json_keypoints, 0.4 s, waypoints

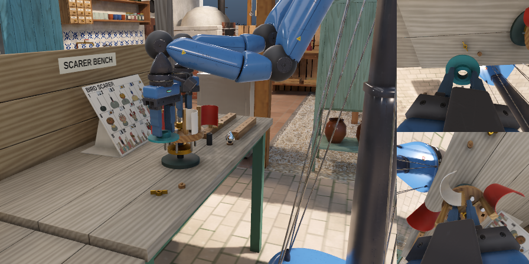R 532 130 196, 0 2 -100, 86 52 1, 19. L 530 370 205, 0 0 -100, -42 -91 0, 40. Base. Camera 241 1270 464, 20 -94 -27, -98 -20 -2
{"right": {"points": [531.9, 127.1, 316.0, 515.2, 119.7, 195.8, 548.6, 139.9, 196.3]}, "left": {"points": [529.7, 369.9, 325.1, 517.0, 342.6, 205.2, 542.4, 396.8, 205.1]}, "base": [0.0, 0.0, 0.000]}

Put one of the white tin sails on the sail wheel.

{"right": {"points": [531.3, 127.6, 312.5, 519.5, 123.2, 192.4, 543.4, 137.7, 192.7]}, "left": {"points": [529.7, 369.9, 325.2, 519.2, 347.3, 205.3, 540.2, 392.1, 205.2]}, "base": [-0.1, -0.1, 0.000]}
